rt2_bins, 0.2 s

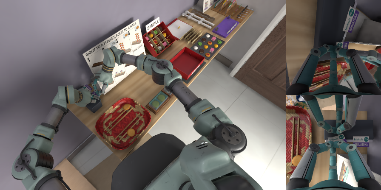R 629 -46 92, -11 56 -82, 93 -23 -28, 0, tips 0 -6 145, 4 4 145, -8 3 147. L 630 8 73, 24 -40 -88, 79 -45 42, 0, tips 0 6 147, 6 -1 145, -4 -2 145. Base. Camera 109 100 873, 38 -37 -85, -63 -77 5

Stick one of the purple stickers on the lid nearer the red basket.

0 128 128 129 128 129 127 224 128 128 128 128 128 128 128 128 128 128 128 128 128 128 128 185 128 128 128 128 128 128 128 128 128 128 128 128
